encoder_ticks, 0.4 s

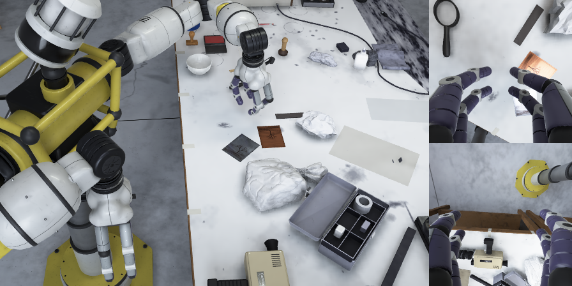R joints 125 49 -92 116 -58 102 122, 499 -300 283, 0 0 -100, -62 79 0, 202, tips 29 -117 235, 29 116 235, -29 116 235, -29 -116 235. L joints 105 77 -89 120 -85 107 18, 523 589 104, 0 13 -99, 90 -43 -5, 46, tips 29 36 234, 29 -36 234, -29 -36 234, -29 35 234. Torso joints 579. Camera 1038 -827 1413, -30 62 -72, 89 46 3
3473,2609,1006,3372,1390,3208,3438,202,29,-117,235,29,116,235,-29,116,235,-29,-116,235,3241,2919,1036,3414,1083,3260,2251,46,29,36,234,29,-36,234,-29,-36,234,-29,35,234,579

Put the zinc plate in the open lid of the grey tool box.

3473,2610,1007,3372,1390,3207,3437,202,29,-117,235,29,116,235,-29,116,235,-29,-116,235,3311,2875,961,3433,1056,3263,2320,46,29,36,234,29,-36,234,-29,-36,234,-29,36,234,580
